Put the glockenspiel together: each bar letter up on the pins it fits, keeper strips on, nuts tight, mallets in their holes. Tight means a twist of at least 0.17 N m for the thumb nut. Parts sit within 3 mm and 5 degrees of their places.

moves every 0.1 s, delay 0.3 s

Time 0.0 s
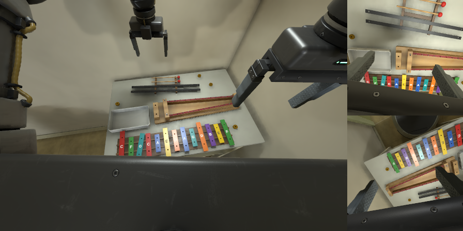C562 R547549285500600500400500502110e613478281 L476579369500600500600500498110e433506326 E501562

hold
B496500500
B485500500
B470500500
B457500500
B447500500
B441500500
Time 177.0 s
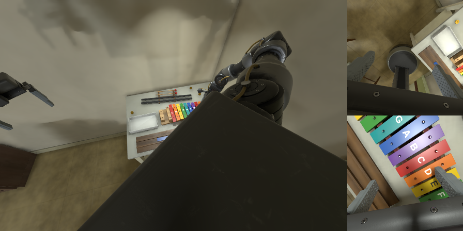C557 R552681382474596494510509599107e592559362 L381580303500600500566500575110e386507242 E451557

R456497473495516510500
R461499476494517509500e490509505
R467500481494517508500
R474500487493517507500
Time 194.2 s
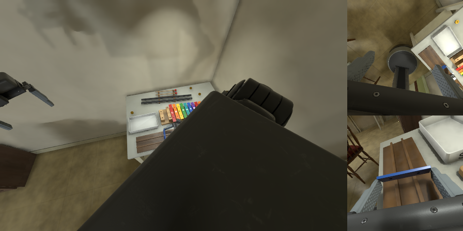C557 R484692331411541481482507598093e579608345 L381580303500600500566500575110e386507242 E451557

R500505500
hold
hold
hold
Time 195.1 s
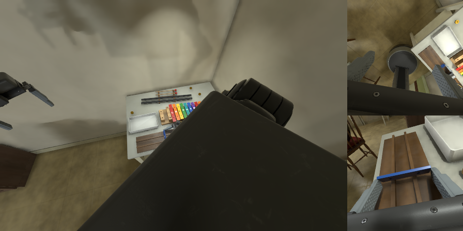C557 R484697331412541478476501597093e577611345 L381580303500600500566500575110e386507242 E451557

R500500500
hold
hold
R500500500500500500516
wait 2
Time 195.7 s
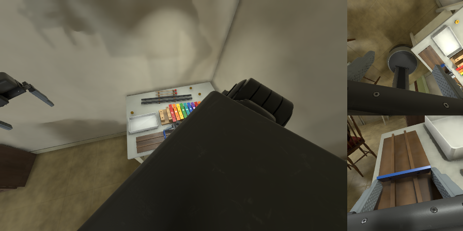C557 R484698331412541478476501597093e576611344 L381580303500600500566500575110e386507242 E451557

hold
hold
hold
hold
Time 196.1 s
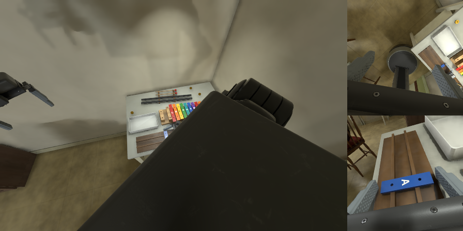C557 R484698331412541478476501597109e576611344 L381580303500600500566500575110e386507242 E451557

R500500500501500498500
R499500500502500495500
R499499500502500492500
R499499500502500490500
R500499500503500487500
R500498500504500485500
R501498499504500483500
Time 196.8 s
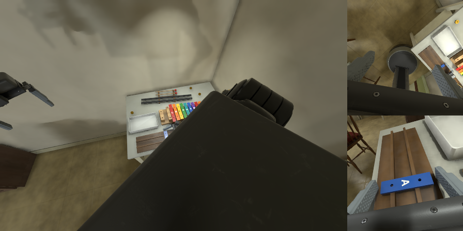C557 R483698331414547479476500597109e576609346 L381580303500600500566500575110e386507242 E451557

R501498499504500482500
R501498500505500482500
R501498500505499482500e485491514
R501499500504499483500
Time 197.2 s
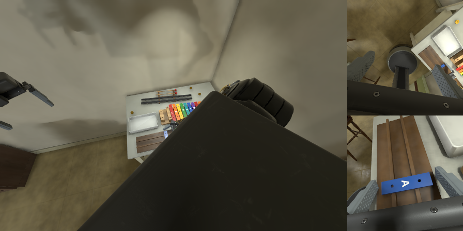C557 R484697331426564482477501597109e576604351 L381580303500600500566500575110e386507242 E451557

R500500500504500482500
R501501499504500482500
R501501500504500482500
R502502500504500482500
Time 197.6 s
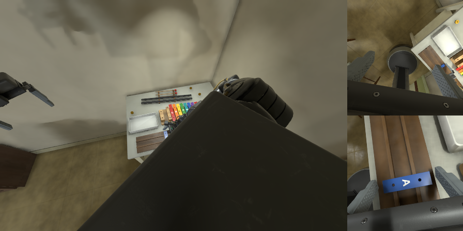C557 R484697331444582487476500597109e571601357 L381580303500600500566500575110e386507242 E451557

R502501500504500482500
R502501500504500482500
R501500501504500483500
R501500500504500485500
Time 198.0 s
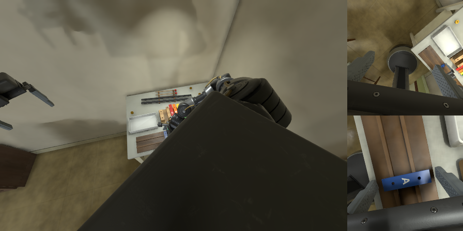C557 R485697331466594492477500597109e560602360 L381580303500600500566500575110e386507242 E451557

R501499500503500487500
R502500500502500490500
R501500500501500493500
R501500499501500495500
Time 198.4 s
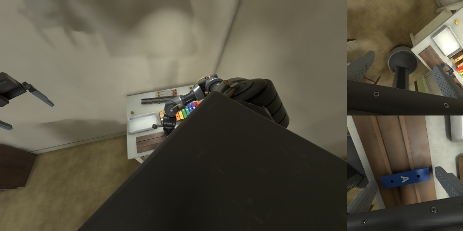C557 R486697331488599498477500597109e545604361 L381580303500600500566500575110e386507242 E451557

hold
R501500499
hold
hold
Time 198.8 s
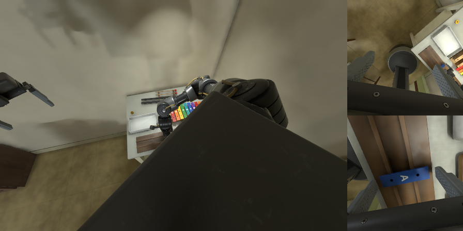C557 R486697332499600500476500597109e536605361 L381580303500600500566500575110e386507242 E451557

hold
R500501500
R500502500
R500504499
R500505499
R500506500499500499500
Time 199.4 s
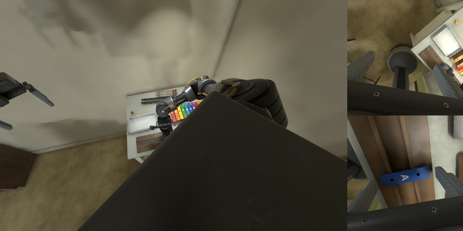C557 R486697332500600500476500597109e536605361 L381580303500600500566500575110e386507242 E451557

R500506500
R500504500500500500500
R500503500
hold
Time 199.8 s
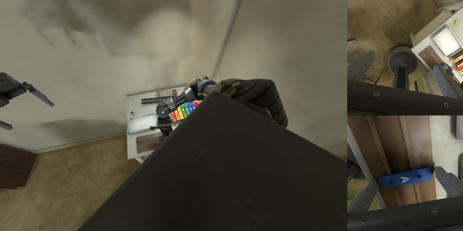C557 R486699332500600500476500597109e535606360 L381580303500600500566500575110e386507242 E451557

hold
hold
R500499500500500500495
hold
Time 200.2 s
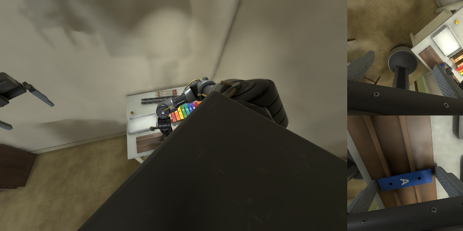C557 R486701332500600500476500597109e535606359 L381580303500600500566500575110e386507242 E451557

hold
R500500500500500500495
hold
R500500500500500500495
hold
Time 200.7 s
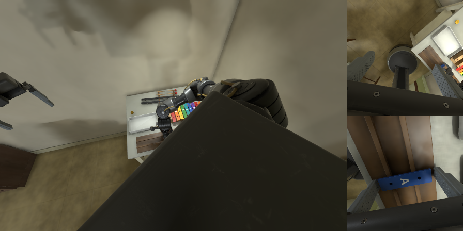C557 R486700332500600500476500597099e535606360 L381580303500600500566500575110e386507242 E451557

R500500500500500500495
hold
hold
hold
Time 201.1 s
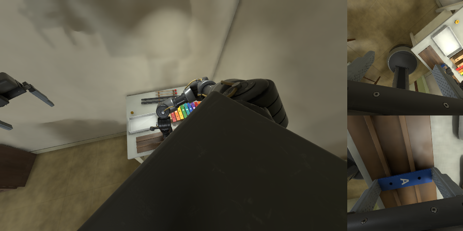C557 R486700332500600500476500597092e535606360 L381580303500600500566500575110e386507242 E451557

R500500500500500500495
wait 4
R500499500
R500498499
R500496499
R500495499
R500495500
R500495499
R500495499
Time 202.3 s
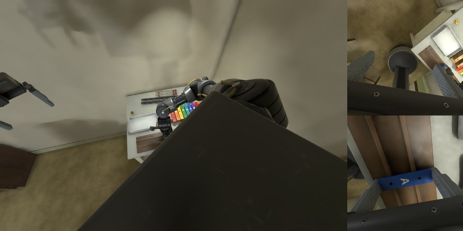C557 R486699331500600500476500597093e535606360 L381580303500600500566500575110e386507242 E451557

R500494500
R500495500
R500495499
R502497500
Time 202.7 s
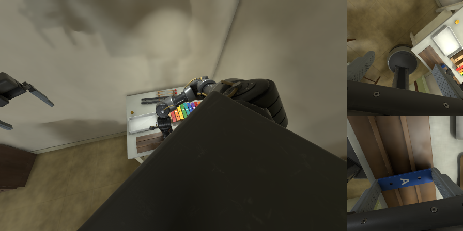C557 R486697331500600500476500597093e535605360 L381580303500600500566500575110e386507242 E451557

R504498501
R509498502
R513497504
R518496505
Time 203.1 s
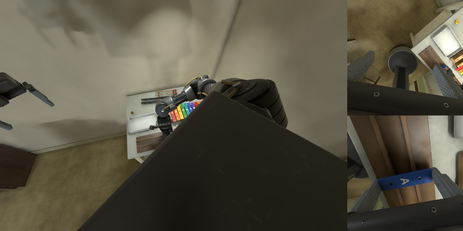C557 R487696331500600500476500597093e535604361 L381580303500600500566500575110e386507242 E451557

R522496505
R528495507
R531495510
R533495512
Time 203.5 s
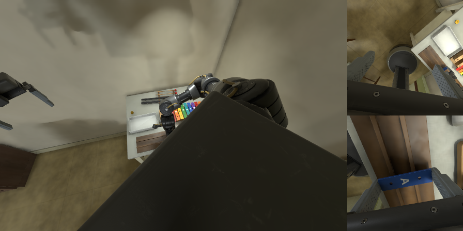C557 R492695333500600500476500597093e540603362 L381580303500600500566500575110e386507242 E451557

R536495513
R537496514
R538498514
R538498514
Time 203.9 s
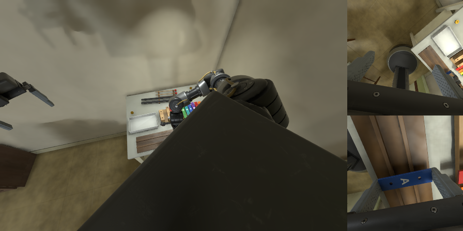C557 R505693337501600500476500597093e553598364 L381580303500600500566500575110e386507242 E451557

R538497514
R538497514
R539498513
R538497513
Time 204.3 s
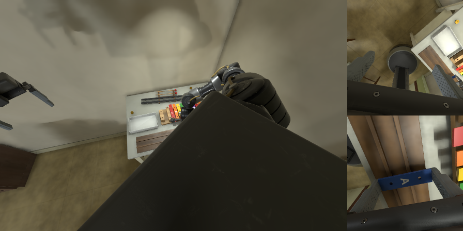C557 R521692343500600500476500597093e568590364 L381580303500600500566500575110e386507242 E451557

R537497514
R537496516
R537495517
R536495519
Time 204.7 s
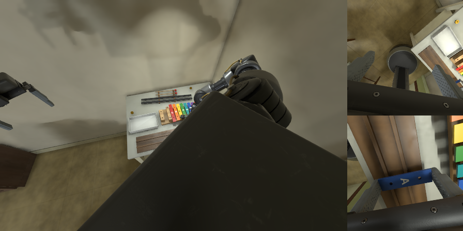C557 R536691349500600500476500597093e580581363 L381580303500600500566500575110e386507242 E451557

R535496521
R533497523
R531497524
R531496526
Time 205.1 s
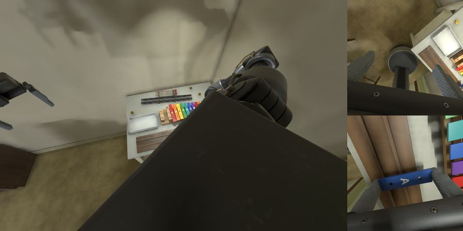C557 R552689356500600500476500597093e589571361 L381580303500600500566500575110e386507242 E451557

R532495528
R530496528
R528496529
R527496529
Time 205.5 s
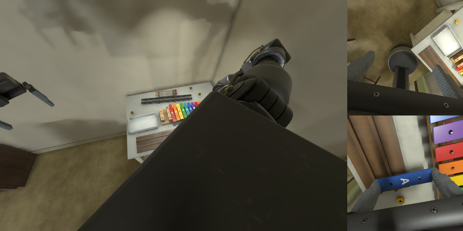C557 R565688366500600499476501597093e594564360 L381580303500600500566500575110e386507242 E451557

R528496529
R527496529
R525496530
R519497531
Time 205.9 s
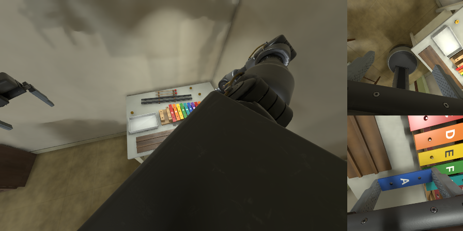C557 R577687378500600499476501597093e595561359 L381580303500600500566500575110e386507242 E451557

R512498532
R505498529
R502499524
R501501519
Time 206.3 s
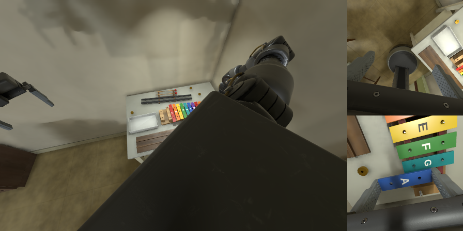C557 R586686391500600499476501597093e595562360 L381580303500600500566500575110e386507242 E451557

R501503514
R501505507
R500505502
R500504500
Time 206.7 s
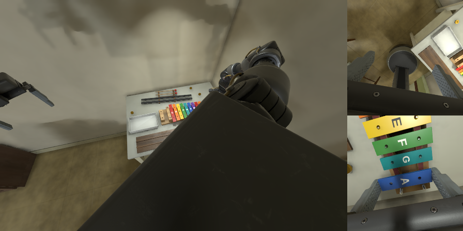C557 R587686400500600499476501597093e592566361 L381580303500600500566500575110e386507242 E451557

R500503499
R500503499
R500503499
R500502500
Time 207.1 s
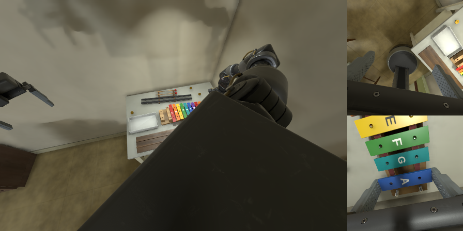C557 R587688402500600500476501597093e590569361 L381580303500600500566500575110e386507242 E451557

R500501500
hold
R500500499
hold
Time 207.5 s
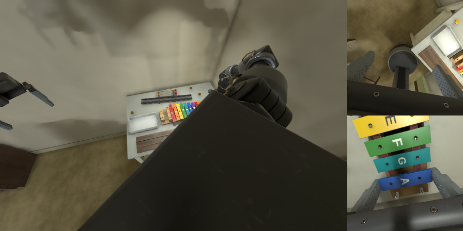C557 R587689402500600500476500597093e589571361 L381580303500600500566500575110e386507242 E451557

hold
hold
R499500501
R499501501
R499502500
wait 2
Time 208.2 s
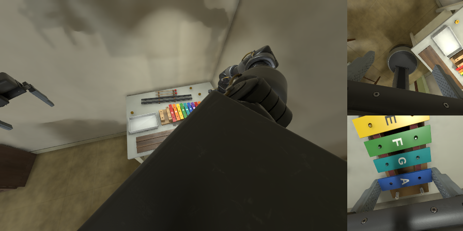C557 R587689402500600500476500597093e589571361 L381580303500600500566500575110e386507242 E451557

R500500500
hold
hold
hold
hold
